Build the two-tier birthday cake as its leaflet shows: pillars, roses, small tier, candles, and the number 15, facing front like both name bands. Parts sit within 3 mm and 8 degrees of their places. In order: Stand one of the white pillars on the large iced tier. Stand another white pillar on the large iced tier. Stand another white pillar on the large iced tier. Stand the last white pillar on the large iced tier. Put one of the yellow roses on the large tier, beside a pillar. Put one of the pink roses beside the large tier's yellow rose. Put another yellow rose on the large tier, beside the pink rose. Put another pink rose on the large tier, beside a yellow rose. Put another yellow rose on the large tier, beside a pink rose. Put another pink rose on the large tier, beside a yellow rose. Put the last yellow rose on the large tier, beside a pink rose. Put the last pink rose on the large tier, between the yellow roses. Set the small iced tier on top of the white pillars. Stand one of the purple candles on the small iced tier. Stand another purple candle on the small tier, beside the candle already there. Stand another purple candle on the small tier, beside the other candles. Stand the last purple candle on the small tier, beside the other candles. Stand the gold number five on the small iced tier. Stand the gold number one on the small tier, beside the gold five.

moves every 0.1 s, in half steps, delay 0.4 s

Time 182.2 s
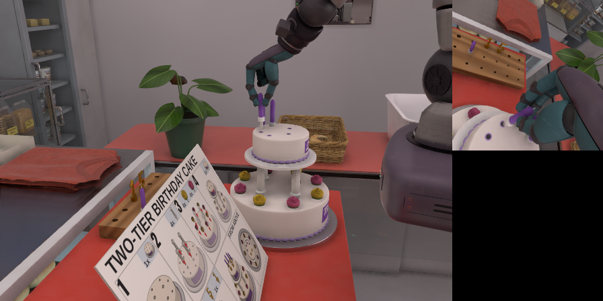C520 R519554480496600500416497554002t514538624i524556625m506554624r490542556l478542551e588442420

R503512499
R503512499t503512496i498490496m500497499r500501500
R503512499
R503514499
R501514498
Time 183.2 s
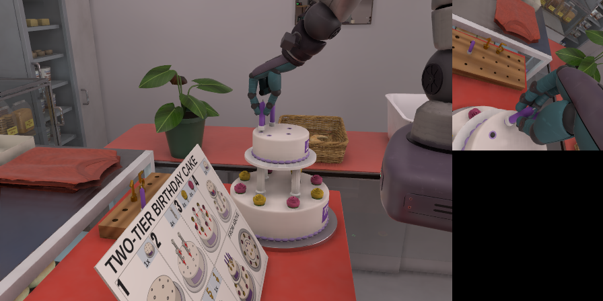C520 R520559481493600500416494554002t515537624i524555625m506554625r490543556l478542551e590443427

hold
hold
R502500501t501506498i498495498m500498499
R502496501t500499500i500499500m500499500
Rt500498500i500502500m500502500
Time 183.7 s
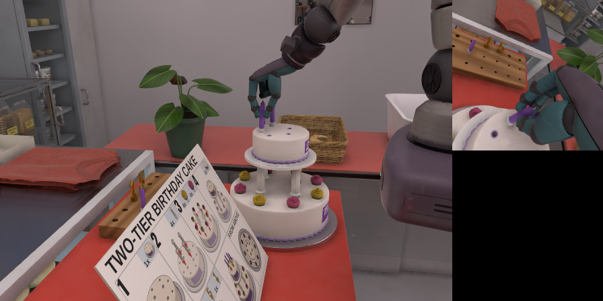C520 R520561481493600501416493554002t515538624i524555625m506554625r490543556l478542551e590444429

R500492500t500496500i500504500m500505500
R500482500t500491500i500511500m500513500r500499502l500499501
R496464499500498500500t500491500i500511499m500513500r500500504l500500503
R478438497500494500500t501495500i500507500m500508501r500499504l500499504
R456418497500492500500i499502500
R432432498499488497500m500499500r500497504l501498504
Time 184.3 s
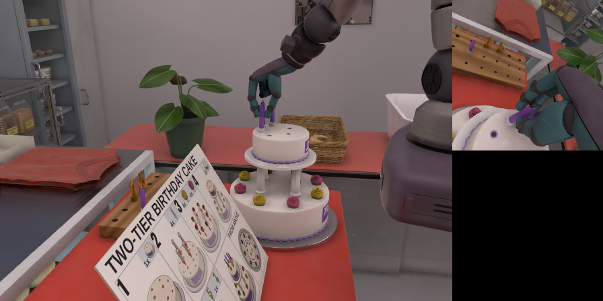C520 R520560481493600500416494554006t514535624i525557626m506555625r490543556l478542551e590444429

R413464497499484497500i500499500m500499500r500498504
R400514499499482497500i500499500r500499504l501499503
R396554498499482497500
R394580497499482497500l500500501
R392590496501482498500r500500501l500500501
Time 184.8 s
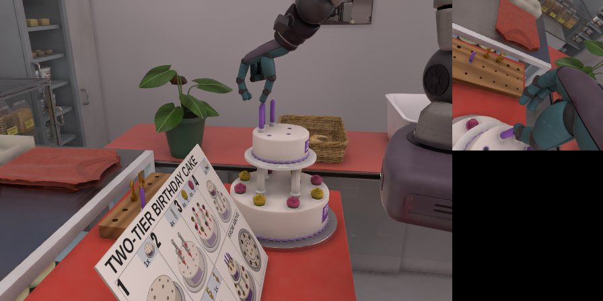C520 R514549481493600500414494551026t515527624i524568625m506567625r490541561l478540556e588442420

R392594496501480498500
R393594494501480498500
R393596494501480498500
R393596494501480498500
R395596495501482498500
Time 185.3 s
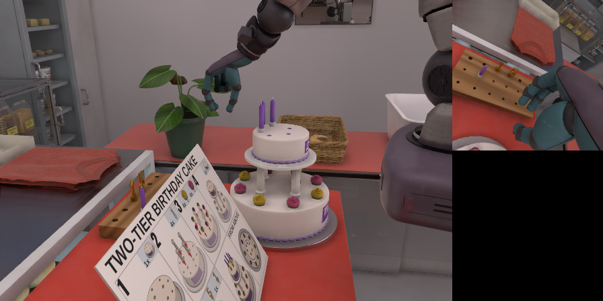C520 R494558480496600499408496540025t515527624i524567625m506567625r490540565l478539559e576447436

R395594495501482498500
R395594495501482498500
R395594495503480499500
R397592496503480499500
R404586496503482499500
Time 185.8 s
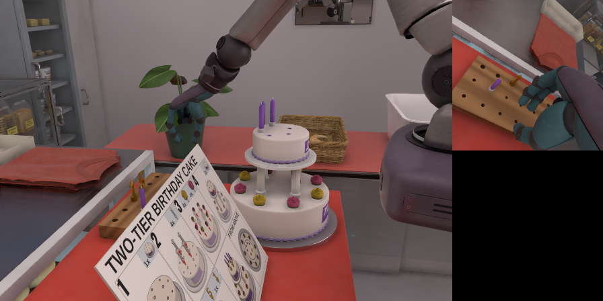C520 R472577480498600499404498527025t515527624i524567625m506567625r490540566l478539560e556462451

R426568496500486500500
R449546497
R474524499502496501500
R488508499502498501500
hold
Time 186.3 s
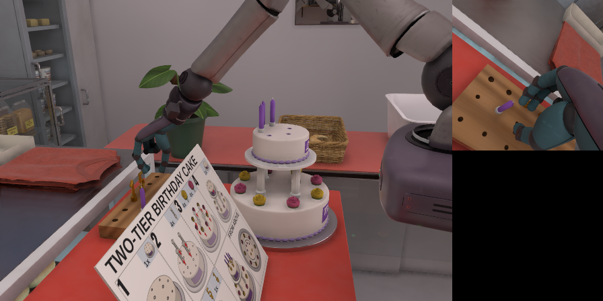C520 R451596479500600499401500514025t515527624i524567625m506567625r490540566l478539560e537482456

hold
hold
R504518501
R503536502
R503550502
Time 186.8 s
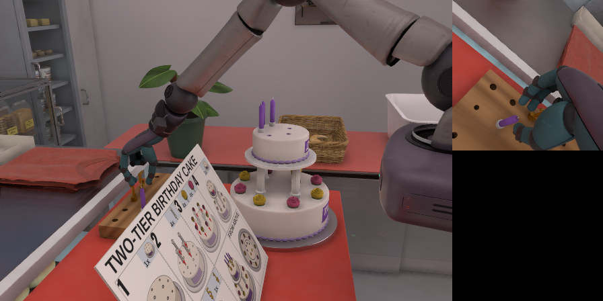C520 R444602479500600500401500510025t515527624i524567625m506567625r490540566l478539560e532489456

R502550501
R503540499
R503530499
hold
hold
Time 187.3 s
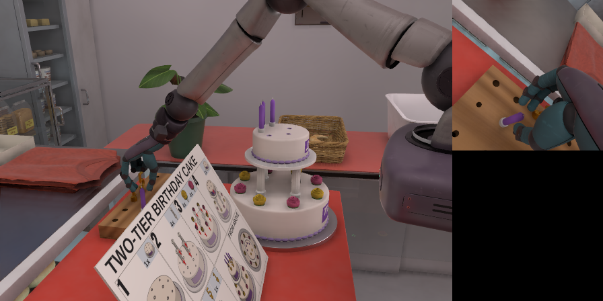C520 R444607479500600500400500510025t515527624i524567625m506567625r490540566l478539560e531492458

hold
Rt500504500i500496500m500495500
hold
Rt500504500i500495500m500495500
Rt500503500i500495500m500495500
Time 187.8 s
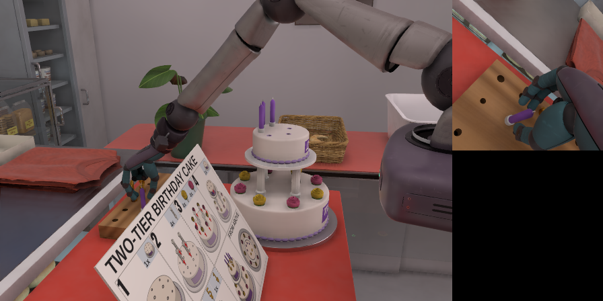C520 R444612479500600500400500510025t515527624i524567625m506567625r490540566l478539560e530497460

Rt500503500i500495500m500495500
Rt500503500i500495500m500495500
Rt500504500i500495500m500495500
Ri500495500m500495500
R503496499t500499500m500495500
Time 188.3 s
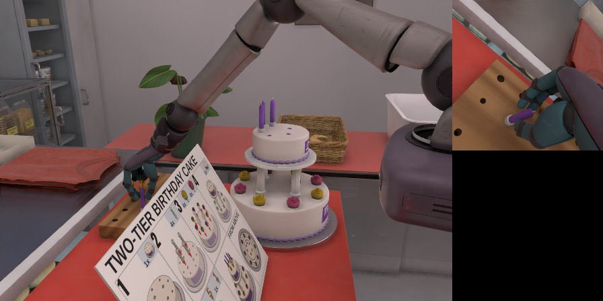C520 R444612479500600500400500510013t515532624i524560625m506560626r490540566l478539560e530497460

R503486499t500505499i499498499m500498499
R503468499t501511496i499497498m500497497r500500497l501500497
R503436499t501516494i499495497m500496496
R507408500t501514495r500500497e513434466
R524388499500498500500i498492497m499494497r500500497l501500497e529416467
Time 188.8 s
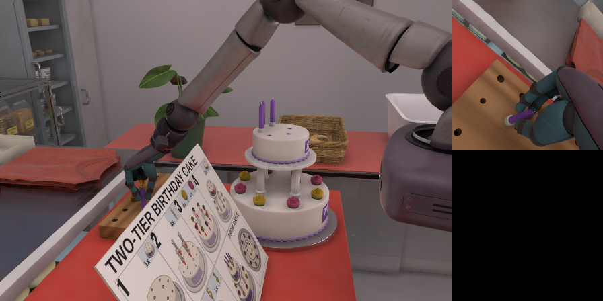C520 R444612479500600500400500510006t515533625i524554626m506553626r490540566l478539560e530497460

R545382497500496500500m499493497e549406473
R570386496500494500500r500500497e570402484
R590394495500492500500m500495498r500501497l500500498e583404490
R600398494500492500500
R605402493500490500500
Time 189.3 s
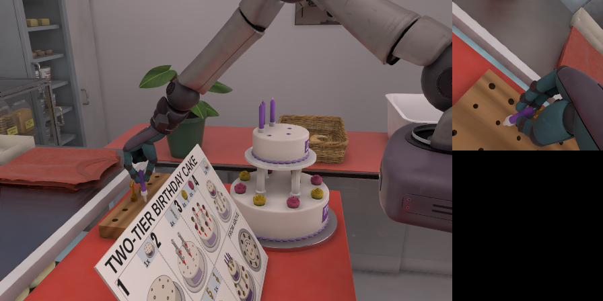C520 R446598479500600500400500510002t515537623i524555625m506554625r490540562l479539556e533487456

R605402493498490499500r500501498l500501498
R605404493498490499500
R605402493498490499500
R606404491498490499500r500501499l500501499
R612410490498490499500
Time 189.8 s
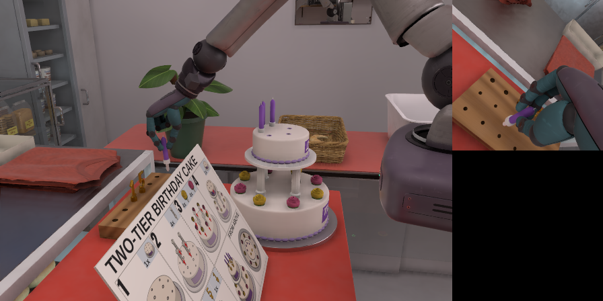C520 R461579478499600500400499505002t515537623i524555625m506553625r490540558l479539553e550468454

R618422492498490499500
R625444492500490500500r499501499l500501500
R631468491500488500500
R634486490498488499500
R634496490498488499500
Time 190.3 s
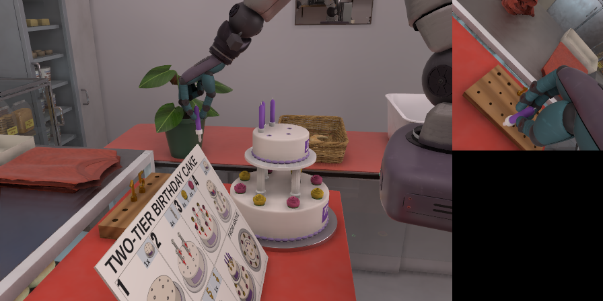C520 R484558476499600500400499498002t515537623i524555625m506553625r490542556l478541551e570453446

R628498491498488499500
R616500491500490500500
R587502493500492500500
R555504496
hold
